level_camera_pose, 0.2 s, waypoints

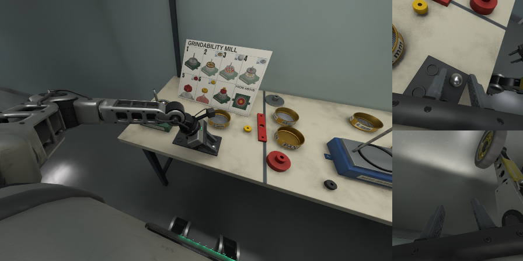R 328 784 -134, -4 98 20, -98 0 -19, 50. L 68 434 294, 64 77 -5, -6 -1 -100, 40. Base. Camera 1272, 0 76 65, 100 0 0
R582696217496598520402500481050 L517608323564577495494499400040 B500500500

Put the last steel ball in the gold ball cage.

L517610323
